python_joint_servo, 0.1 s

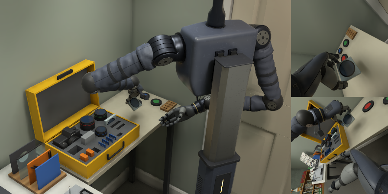R joints -18 20 -45 105 73 -37 27, 174 112 161, -51 86 -9, 78 42 -46, 96, tips 15 -12 123, 21 106 124, 4 106 125, -13 107 122, -28 104 102. L joints 34 56 -78 110 7 -36 18, 465 204 130, 39 25 -89, -53 85 0, 44, tips 15 -6 125, 14 -85 125, 6 -45 63, -10 -42 56, -22 -41 51. Torso joints 879. Base. Camera -1264 837 1290, 79 -32 -53, -36 -93 3
right.servo_j([-0.317, 0.351, -0.782, 1.833, 1.266, -0.651, 0.471])
right.gripper.move(0.096)
right.move_thumb(0.015, -0.012, 0.123)
right.move_index(0.021, 0.106, 0.124)
right.move_middle(0.004, 0.106, 0.125)
right.move_ring(-0.013, 0.107, 0.122)
right.move_little(-0.028, 0.104, 0.102)
left.servo_j([0.589, 0.974, -1.356, 1.921, 0.126, -0.632, 0.315])
left.gripper.move(0.044)
left.move_thumb(0.015, -0.006, 0.125)
left.move_index(0.014, -0.085, 0.125)
left.move_middle(0.006, -0.045, 0.063)
left.move_ring(-0.010, -0.042, 0.056)
left.move_little(-0.022, -0.041, 0.051)
torso.move(0.879)
base.move(0.000, 0.000, 0.000)

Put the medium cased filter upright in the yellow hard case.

right.servo_j([-0.318, 0.351, -0.782, 1.834, 1.264, -0.651, 0.471])
left.servo_j([0.426, 1.032, -1.278, 2.025, -0.197, -0.713, 0.419])
left.gripper.move(0.028)
left.move_thumb(0.017, -0.040, 0.120)
left.move_index(0.018, -0.053, 0.119)
left.move_ring(-0.010, -0.043, 0.056)
left.move_little(-0.021, -0.041, 0.052)
